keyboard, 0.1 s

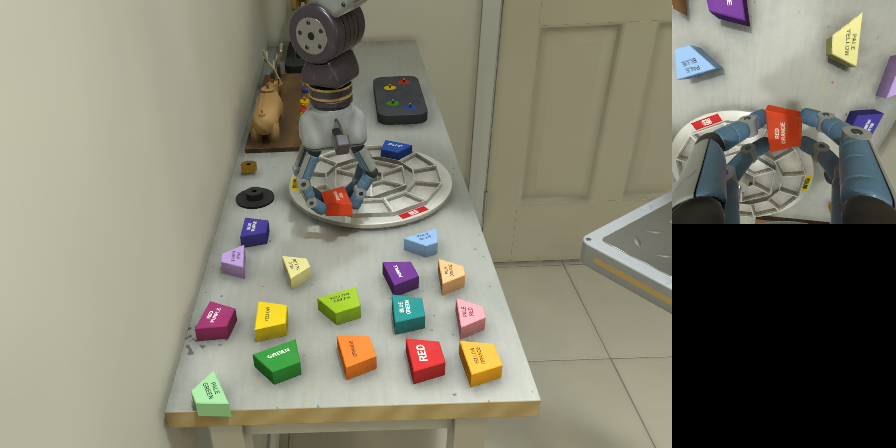R -22 484 838, 0 100 0, -98 0 -20, 33, tips 18 -24 146, 18 25 146, -18 24 146, -18 -23 146. Base. Camera 550, -2 54 84, 100 5 0

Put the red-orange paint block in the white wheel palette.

> d2 w2 e4 x15
